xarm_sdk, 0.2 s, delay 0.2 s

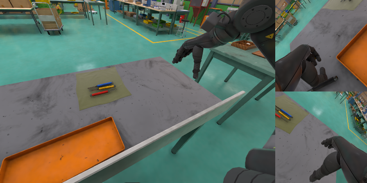R 409 -361 224, 0 0 -100, 100 0 0, 96, tips 15 -12 123, 21 106 124, 4 106 125, -13 107 122, -28 104 102. L 394 342 39, 3 0 -100, -98 18 -3, 10, tips 18 -29 107, 18 -65 108, 6 -43 74, -10 -40 66, -21 -39 60. Base. Camera 148 -35 428, 65 -32 -68, -39 -92 6
right.set_servo_cartesian([409.3, -361.0, 223.6, -180.0, -0.1, 90.0])
right.set_gripper_position(850)
right.move_thumb(15.0, -12.0, 123.1)
right.move_index(21.1, 105.6, 124.2)
right.move_middle(4.0, 106.2, 125.3)
right.move_ring(-12.5, 106.7, 121.6)
right.move_little(-28.1, 104.4, 102.2)
left.set_servo_cartesian([393.9, 342.4, 39.1, -178.4, 0.1, -100.3])
left.set_gripper_position(90)
left.move_thumb(17.9, -29.0, 106.6)
left.move_index(17.6, -65.0, 107.9)
left.move_middle(6.5, -43.5, 74.2)
left.move_ring(-9.8, -40.5, 65.8)
left.move_little(-21.0, -38.8, 59.9)
base.move(0.0, 0.0, 0.0)

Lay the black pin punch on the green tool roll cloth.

right.set_servo_cartesian([409.1, -361.0, 223.9, -180.0, 0.0, 90.0])
left.set_servo_cartesian([363.9, 391.8, 15.8, -179.9, 0.1, -101.9])
left.set_gripper_position(93)
left.move_thumb(17.8, -29.1, 106.6)
left.move_index(18.2, -65.0, 107.8)
left.move_middle(6.5, -43.6, 74.4)
left.move_ring(-9.8, -40.5, 65.5)
left.move_little(-20.7, -38.7, 59.9)
base.move(-0.1, 0.1, 0.0)
